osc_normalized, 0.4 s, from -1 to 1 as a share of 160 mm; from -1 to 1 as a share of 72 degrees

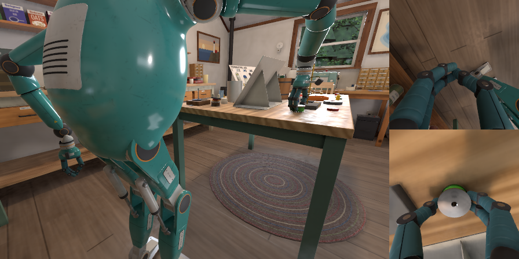R 510 -520 804, 1 0 -100, -87 49 -1, 47, tips 0 -33 146, 12 31 147, -12 30 147. L -79 449 479, 1 0 -100, 81 -59 1, 0, tips 0 4 145, 12 -3 146, -12 -3 146. Base. Camera -418 -471 936, 83 47 -29, 49 -87 -2

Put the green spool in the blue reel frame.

[0.000, 0.000, 0.173, 0.000, 0.000, 0.000, 0.53, 0.000, 0.081, -0.025, 0.000, -0.062, -0.018, 0.000, -0.060, -0.018, 0.000, 0.000, 0.000, 0.000, 0.000, 0.000, 1.00, 0.000, 0.000, 0.000, 0.000, 0.000, 0.000, 0.000, 0.000, 0.000, 0.000, 0.000, 0.000]
